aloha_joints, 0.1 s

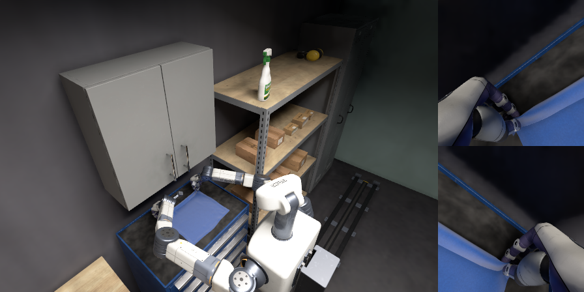R joints 66 25 -62 63 43 -63 35, 749 -192 43, 0 0 -100, 100 0 0, 0, tips 12 41 125, 21 53 126, 4 55 126, -12 47 122, -28 49 109. L joints 91 13 -114 57 71 -46 59, 750 85 44, 0 0 -100, -100 0 0, 1, tips 14 -38 125, 20 -54 126, 4 -53 126, -12 -47 122, -27 -49 109. Torso joints 800. Base. Camera -165 576 1252, 55 -60 -59, -75 -66 -2
[1.594, 0.235, -1.994, 1.003, 1.245, -0.805, 1.038, 0.01, 0.014, -0.038, 0.125, 0.020, -0.054, 0.126, 0.004, -0.053, 0.126, -0.012, -0.047, 0.122, -0.027, -0.049, 0.109, 1.155, 0.442, -1.078, 1.092, 0.746, -1.106, 0.610, 0.00, 0.012, 0.041, 0.125, 0.021, 0.053, 0.126, 0.004, 0.055, 0.126, -0.012, 0.047, 0.122, -0.028, 0.049, 0.109, 0.800, 0.000, 0.000, 0.000]

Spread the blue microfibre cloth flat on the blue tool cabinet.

[1.594, 0.235, -1.995, 1.004, 1.244, -0.805, 1.039, 0.00, 0.020, -0.077, 0.105, 0.020, -0.032, 0.116, 0.005, -0.041, 0.120, -0.012, -0.047, 0.122, -0.027, -0.049, 0.109, 1.155, 0.442, -1.078, 1.093, 0.745, -1.106, 0.611, 0.00, 0.020, 0.078, 0.105, 0.019, 0.032, 0.116, 0.005, 0.042, 0.120, -0.012, 0.047, 0.122, -0.028, 0.049, 0.110, 0.800, 0.000, 0.000, 0.000]
